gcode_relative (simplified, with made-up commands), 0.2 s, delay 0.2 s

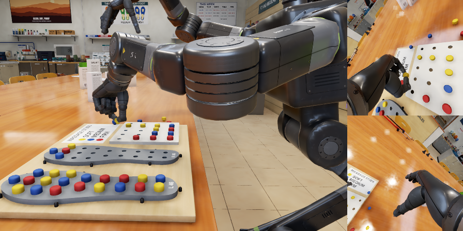R 582 -118 323, 0 0 -100, 100 0 0, 96, tips 15 -12 123, 21 106 124, 4 106 125, -13 107 122, -28 104 102. L 546 106 54, 0 1 -100, -69 73 0, 4, tips 18 -33 106, 18 -59 108, 6 -45 63, -10 -42 56, -22 -42 51. Camera 346 770 230, 6 -97 -22, -100 -6 1

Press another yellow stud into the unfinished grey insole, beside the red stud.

T2 G91 G1 X10.2 Y31.6 Z-0.9 A0.2 B0.1 C-5.5 S0.0
